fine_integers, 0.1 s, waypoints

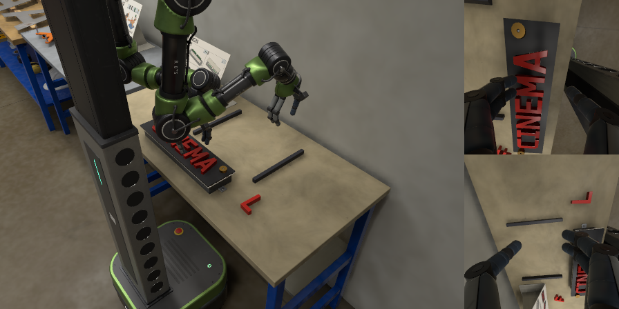R 372 -313 273, 0 1 -100, -100 0 0, 64, tips 0 -41 145, 12 40 147, -12 40 147. L 133 -119 152, 1 -3 -100, -100 1 -1, 78, tips 0 48 145, 12 -46 146, -12 -48 146. Base. Camera -412 -993 961, 49 59 -64, 77 -64 0
37229,-31309,27324,-22154,22176,117,6394,0,-4106,14518,1151,3997,14679,-1152,3998,14667,13311,-11925,15249,22034,-22214,380,7814,0,4814,14510,1151,-4640,14604,-1151,-4782,14648,0,0,0

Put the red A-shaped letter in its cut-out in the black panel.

37259,-31392,27291,-22157,22149,98,6409,0,-4062,14515,1151,4029,14681,-1152,4032,14670,12346,-10749,15834,21977,-22355,172,7869,0,4840,14509,1151,-4676,14603,-1151,-4816,14652,20,15,5
